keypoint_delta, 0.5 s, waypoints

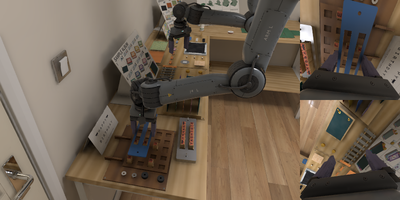R 150 526 1220, 0 100 0, -84 0 -55, 94. L -38 655 696, -1 100 0, -98 -1 20, 69. Base. Camera 735, -1 58 81, 100 2 0

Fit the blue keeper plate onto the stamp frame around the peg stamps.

R500500500 L665502525510501497491500505 B500500500
